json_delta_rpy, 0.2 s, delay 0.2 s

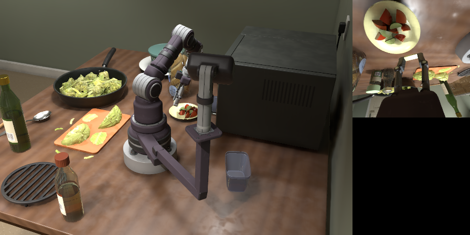R 182 198 75, -35 10 -93, -39 -92 5, 31. Camera -318 -904 719, 35 78 -51, 91 -41 0

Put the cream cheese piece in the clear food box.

{"arm": {"position": {"x": -11.8, "y": -37.7, "z": 14.7}, "rotation": {"roll": -0.7, "pitch": -2.1, "yaw": -0.5}, "grip": 0.27}}
